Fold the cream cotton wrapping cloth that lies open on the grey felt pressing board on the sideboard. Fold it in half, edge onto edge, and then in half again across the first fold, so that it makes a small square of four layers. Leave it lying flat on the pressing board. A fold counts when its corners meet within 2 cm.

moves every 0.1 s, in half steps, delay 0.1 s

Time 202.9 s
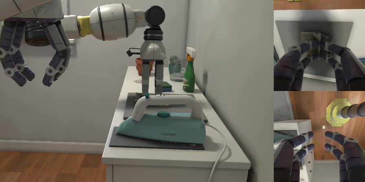C517 R430543433500600500400500502044t529465735i529535735m471535735r471466734e487477332 L516588536500599486501514599000t530514734i529488733m471487734r471513733e401518524

L504500499509500496500
L503500500
L502500503503500498500t500501500i500500499m500500499r500500499
L501500504503500498500t500511500i500488500m500489500r500511500
L499500508503500498500t500518501i500480501m500481501r500519501
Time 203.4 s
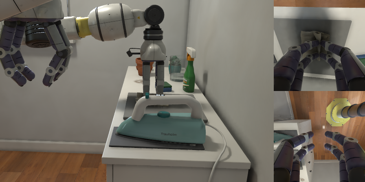C517 R430543433500600500400500502044t529465735i529535735m471535735r471466734e487477332 L517587537503600493501507600001t530515734i529488733m471487733r471513733e399521529

L500498510503500498500t500517501i500481502m500481502r500519502
L500498510503500498500i500488501
L499498508503500498500t500503500
L500496507503500498500m500499500r500501500
L500496510505500497500
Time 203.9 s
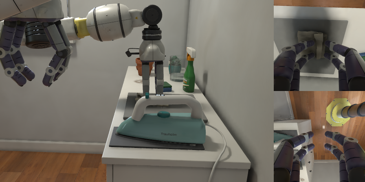C517 R430543433500600500400500502044t529465735i529535735m471535735r471466734e487477332 L517587539505600497501503600040t530533735i529468734m471467735r471533735e397523534

L500494510
L500496510503500498500
L500496507503500498500
L499496508505500497500t500502500i500498500m500498500r500502500
L498490511505500497500
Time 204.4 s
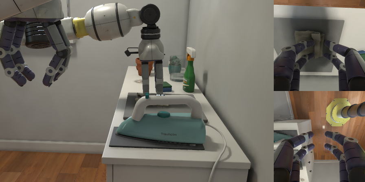C517 R430543433500600500400500502044t529465735i529535735m471535735r471466734e487477332 L517586542507600501501499600040t530533734i529467734m471467735r471533734e395523537

L497482512503500498500
L495472506504500499500
L493464500t500503500i500497500m500497500r500503500
L488454487504500499500r500503500
L483450476504498502500t500505500i500494500m500494500r500506500
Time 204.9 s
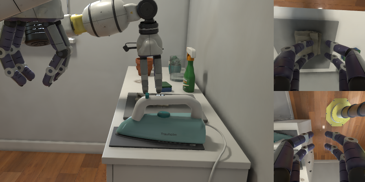C517 R430543433500600500400500502044t529465735i529535735m471535735r471466734e488477332 L516579544509599505500495600046t530536735i529464734m471464735r471536735e393521541

L479452461504498502500t500504500
L481458452504500502500t500505500i500495500m500495500r500505500
L483468456
L488480467i500498500
hold
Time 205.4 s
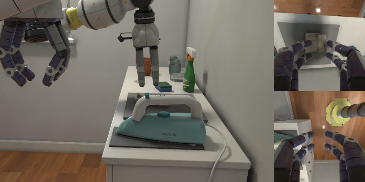C517 R430543433500600500400500502044t529465735i529535735m471535735r471466734e488477332 L511568534510599510500490599059t530543735i529458734m471458735r471542735e391518544

L498500494
hold
hold
L502500499501506502500t500505500i500495500m500495500r500505500
L503502500502514503500
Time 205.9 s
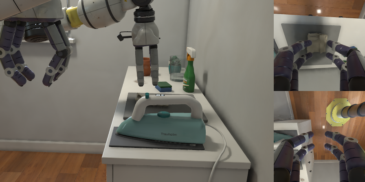C517 R430543433500600500400500502044t529465735i529535735m471535735r471466734e487477332 L511567532509599509500491600060t530543735i529457735m471458735r471543735e392517543

L506502501502524506500
L507502503503532508500t500501500
L508504504504536509500
L508504501506536508500
L511504502506536508500
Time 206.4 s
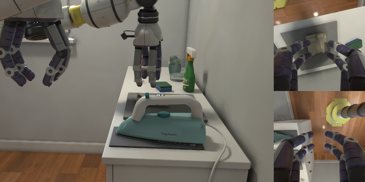C517 R430543433500600500400500502044t529465735i529535735m471535735r471466734e487477332 L512568533504600509527490596069t530548735i529453735m471453735r471547735e394515538

L512504503507536507500
L512506503507538507500
L512508503507538507500
L512508503506536505500
L511508502507536507500
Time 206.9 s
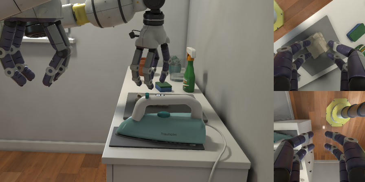C517 R430543433500600500400500502044t529465735i529535735m471535735r471466734e487477332 L515570534500599512559491580069t530548735i529453735m471453735r471547735e399511528

L510512503507536507500
L508512501507536507500
L505514504507536507500
L504514502506538508500
L503514500506536508500
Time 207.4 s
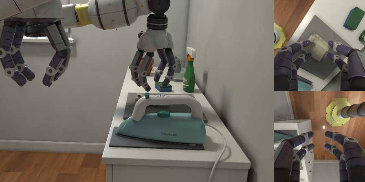C517 R430543433500600500400500502044t529465735i529535735m471535735r471466734e487477332 L516573535497599517583493555069t530548735i529453735m471453735r471547735e402510519

L501514502506536508500
L503514500506536508500
L503512500506538508500
L503512500506536508500
L500510503505536507500
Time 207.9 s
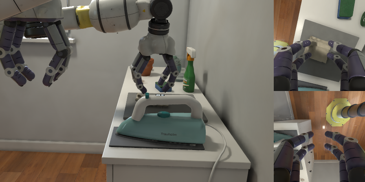C517 R430543433500600500400500502044t529465735i529535735m471535735r471466734e487477332 L517577535496597522597499523069t530548735i529453735m471453735r471547735e403511516

L498508501505532507500
L500506503503524505500
L500504500501516504500
L500504500500510503500
L501514502
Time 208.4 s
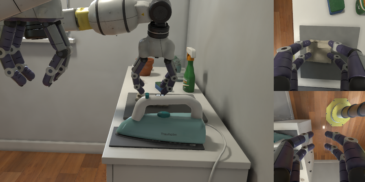C517 R430543433500600500400500502044t529465735i529535735m471535735r471466734e487477332 L517578536496597526600504499069t530548735i529453735m471453735r471547735e403513519

L501526502500502500500
L500530503
L500524503
L499516506
L500510507
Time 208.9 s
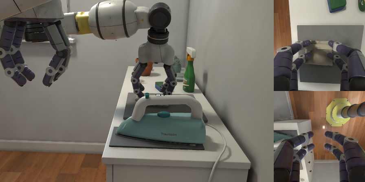C517 R430543433500600500400500502044t529465735i529535735m471535735r471466734e487477332 L517584537497596526600504497069t530548735i529453735m471453735r471547735e402516520

L500506514
L501502519
L502500520
L501500519
L500500514
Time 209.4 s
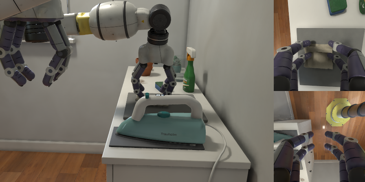C517 R430543433500600500400500502044t529465735i529535735m471535735r471466734e487477332 L517585541496597525600504497069t530548735i529453735m471453735r471547735e402516520

L501500512
hold
hold
hold
L498500501
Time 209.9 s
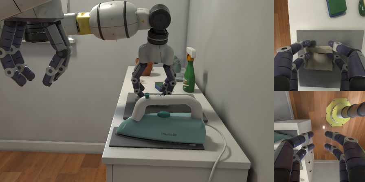C517 R430543433500600500400500502044t529465735i529535735m471535735r471466734e487477332 L517585542497597526600504497069t530548735i529453735m471453735r471547735e402516520

L500498503
L501496504
L501494504
L500494507
L499494513
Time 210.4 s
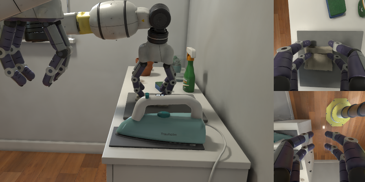C517 R430543433500600500400500502044t529465735i529535735m471535735r471466734e487477332 L517584543497597526600504497069t530548735i529453735m471453735r471547735e402516520

L500494514
L500496514
L500498514
L502500516
L502502516
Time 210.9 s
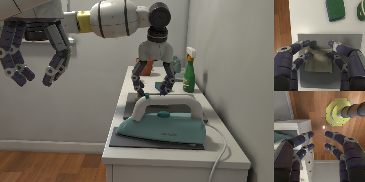C517 R430543433500600500400500502044t529465735i529535735m471535735r471466734e487477332 L517583547497597526600504497069t530548735i529453735m471453735r471547735e403515519

L500504514
L501506512
L501508509
L501508504
L501506502
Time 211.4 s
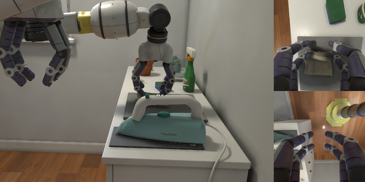C517 R430543433500600500400500502044t529465735i529535735m471535735r471466734e487477332 L517585550497597526600504497069t530548735i529453735m471453735r471547735e403515518

hold
L500496500
L500490500
L499478498
L500466493
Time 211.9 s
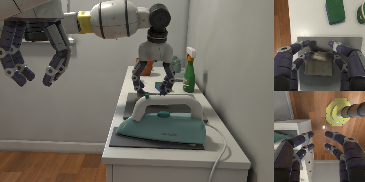C517 R430543433500600500400500502044t529465735i529535735m471535735r471466734e487477332 L517584550497597526600504497069t530548735i529453735m471453735r471547735e403515518

L500452486
L499444478
L498446470
L499454464
L498466467
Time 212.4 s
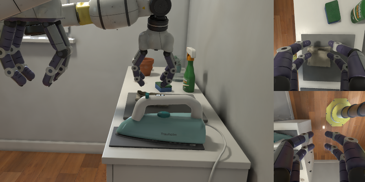C517 R430543433500600500400500502044t529465735i529535735m471535735r471466734e487477332 L517571545497597526600504497069t530548735i529453735m471453735r471547735e403509516

L497478472
L498490484
hold
hold
hold
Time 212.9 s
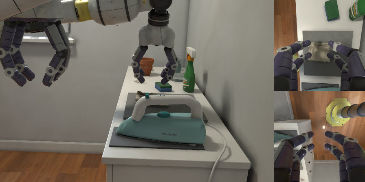C517 R430543433500600500400500502044t529465735i529535735m471535735r471466734e487477332 L517567540497596526600504497069t530548735i529453735m471453735r471547735e403506514

L500498500
hold
hold
L497502500502494499500t500488500i500512500m500512500r500488500
L496502501502486496500
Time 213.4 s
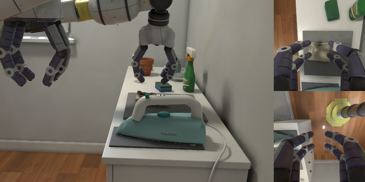C517 R430543433500600500400500502044t529465735i529535735m471535735r471466734e487477332 L517567540497597526600504498069t530547735i529453735m471453735r471547735e403506513

L491502501500476493500t500498500i500501500m500502500r500499500
L488502501500470490500t500494499i500509498m500510498r500490498
L484504502500466490500t500499500i500501500m500502500r500499500
L481504501500464490500t500490498i500513497m500513497r500487497
L478504501497464490500t500486496i500520494m500520494r500480494
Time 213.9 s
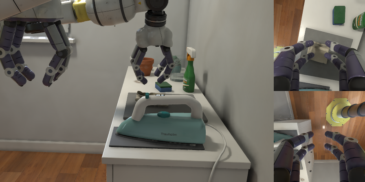C517 R430543433500600500400500502044t529465735i529535735m471535735r471466734e488477332 L514567540498596528597495523045t530536734i529465734m471466734r471535734e400507523

L477506502497464490500t500497499i500504499m500504499r500496499
L475506503499464491500t500505502i500493503m500492503r500507503e484520539
L474508501499464491500m500486504
L474508499499464491500
L474508501499464491500
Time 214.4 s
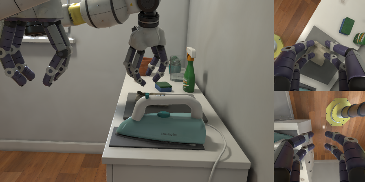C517 R430543433500600500400500502044t529465735i529535735m471535735r471466734e488476332 L508569540500596529583484553042t530534734i529467734m471467734r471533735e395511536

L476506500499464491500r500501500
L476508500499462491500e487492524
L476510500499464491500e487480524
L478510501499464491500e482474523
L478512501499464491500e484488522
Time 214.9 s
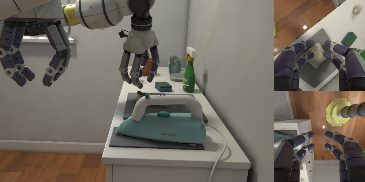C517 R430543433500600500400500502044t529465735i529535735m471535735r471466734e488477332 L502571540500595530559476577043t530535735i529466735m471465735r471534735e390512545

L480516500499464491500
L486518500499464491500
L488522501499464491500
L493522497499464491500
L496518498499466491500e497496502
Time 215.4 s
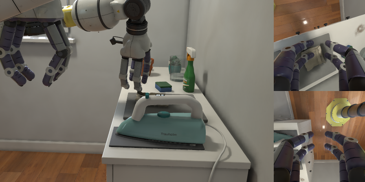C517 R430543433500600500400500502044t529465735i529535735m471535735r471466734e487477332 L498575540500595531527471592043t530535735i529466735m471465735r471535735e387512550

L496512498500472493500e498486501
L497508500501476494500e497486500
L499506498501484494500e497492502
L497512500500490497500
L501514502499496498500
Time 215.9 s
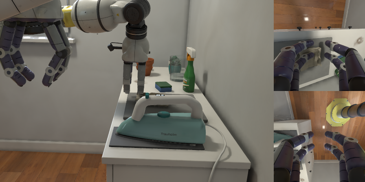C517 R430543433500600500400500502044t529465735i529535735m471535735r471466734e487477332 L497579540499595531504469595043t530535735i529466735m471465735r471535735e386511550

L500520503
L498526501
L500524503500500500500
L500516503
L501508504
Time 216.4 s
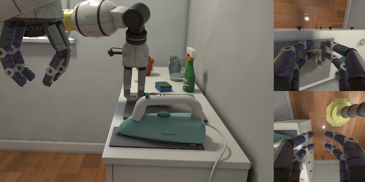C517 R430543433500600500400500502044t529465735i529535735m471535735r471466734e487477332 L497584540499595531503469595043t530535735i529466735m471465735r471535735e386514551

hold
hold
hold
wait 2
L502502503
L502502506
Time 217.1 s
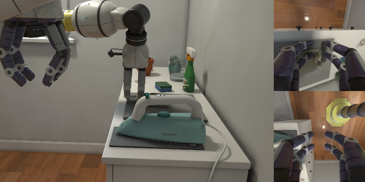C517 R430543433500600500400500502044t529465735i529535735m471535735r471466734e487477332 L497585541499595531503469595043t530535735i529466735m471465735r471535735e386514551

L501502509
L503500510
L504498512
L504496512
L503496510
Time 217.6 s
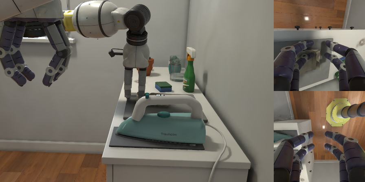C517 R430543433500600500400500502044t529465735i529535735m471535735r471466734e487477332 L497585543499595531503469595043t530535735i529466735m471465735r471535735e386514551

L501496512
L503496510
L503498510
hold
hold
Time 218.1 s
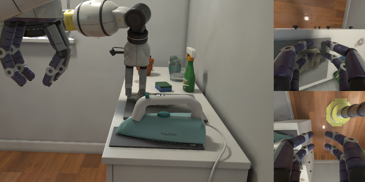C517 R430543433500600500400500502044t529465735i529535735m471535735r471466734e487477332 L498584546499595531503469595043t530535735i529466735m471465735r471535735e386514551

L500500500
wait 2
L501496494
L503492488
L513488483500506500500
L526488481500512500500
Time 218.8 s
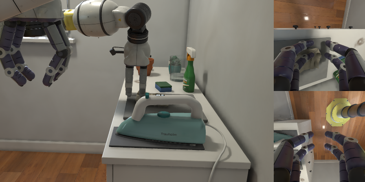C517 R430543433500600500400500502044t529465735i529535735m471535735r471466734e487477332 L498583545499595531503469595043t530535735i529466735m471465735r471535735e386513551

L544492486500516500500
L558496488500518500500
L566500492502518499500
L566502492503518498500
L551506495504514495500
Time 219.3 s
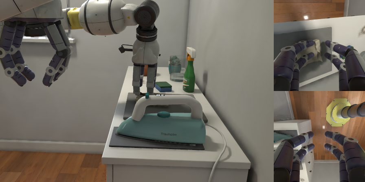C517 R430543433500600500400500502044t529465735i529535735m471535735r471466734e487477332 L510581542502596529516471594043t530535735i529466735m471465735r471535735e393512539

L536508496503508493500
L517512500503504493500
L508514501
L502512503
L501508504
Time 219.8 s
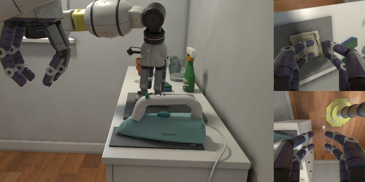C517 R430543433500600500400500502044t529465735i529535735m471535735r471466734e487477332 L518584541505595530523470593043t530535735i529466735m471465735r471535735e397513532

L501504502
hold
hold
hold
L501500504
L501500509
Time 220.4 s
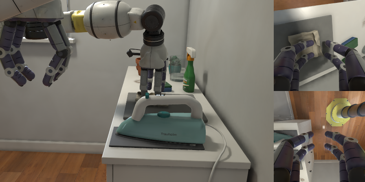C517 R430543433500600500400500502044t529465735i529535735m471535735r471466734e487477332 L519585541506595530522469592043t530535735i529466735m471465735r471535735e397514533

L503496510
L504494509
L503490508
L501490509
L503488510
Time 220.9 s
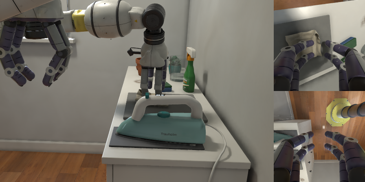C517 R430543433500600500400500502044t529465735i529535735m471535735r471466734e487477332 L519584544506595530522470593043t530535735i529466735m471465735r471535735e397514532

L504488512
L505490514
L503492515
L503496515
L503498518
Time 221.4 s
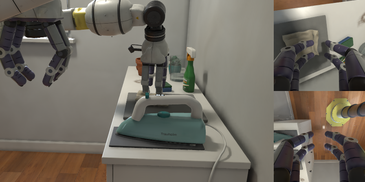C517 R430543433500600500400500502044t529465735i529535735m471535735r471466734e487477332 L520581547506595530522470593043t530535735i529466735m471465735r471535735e398512530

L504502516
L503504515
L504508512
L503508510
L502506506
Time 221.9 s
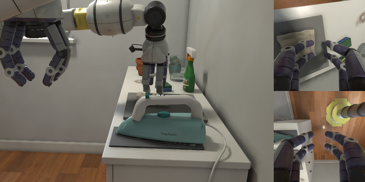C517 R430543433500600500400500502044t529465735i529535735m471535735r471466734e487477332 L521582551506595530522470593043t530535735i529466735m471465735r471535735e398512529

hold
hold
hold
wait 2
L501504502
L501510504
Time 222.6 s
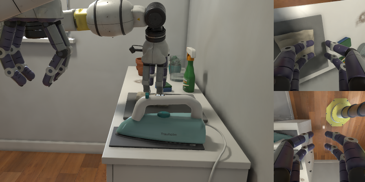C517 R430543433500600500400500502044t529465735i529535735m471535735r471466734e487477332 L521582552506595530522469593043t530535735i529466735m471465735r471535735e398513529

L501514504
L501512502
L500508500
L500506500
L500506503
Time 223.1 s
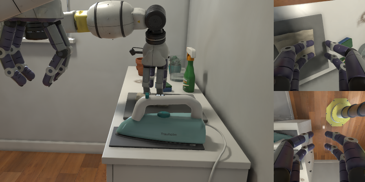C517 R430543433500600500400500502044t529465735i529535735m471535735r471466734e487477332 L521585552506595530522469593043t530535735i529466735m471465735r471535735e398514529

hold
L500502500
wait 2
L500496500
L500492500
L500484500
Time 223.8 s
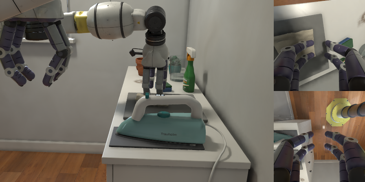C517 R430543433500600500400500502044t529465735i529535735m471535735r471466734e487477332 L521586553506595530522469593043t530535735i529466735m471465734r471535735e398515530

L497478500
L488466497497496500500
L476458490492494499500
L460460479489492498500
L448468468486490500500
